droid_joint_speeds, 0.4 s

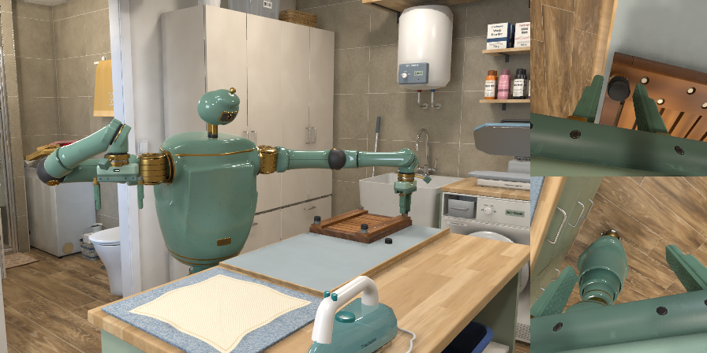R joints 99 102 -59 133 -127 147 -173, 267 -420 212, 0 0 -100, -50 -87 0, 110. L joints 90 77 -76 45 121 -112 18, 405 719 76, 0 0 -100, 24 -97 0, 38. Torso joints 288. Base. Camera 1649 -881 497, -80 58 -14, 58 81 0

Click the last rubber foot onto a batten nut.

[0.00, 0.00, 0.00, 0.00, 0.00, 0.00, 0.00, 0.00, 0.26, 0.02, -0.29, 0.05, 0.09, -0.04, 0.06, 0.67, 0.000, 0.000, 0.000, 0.000]
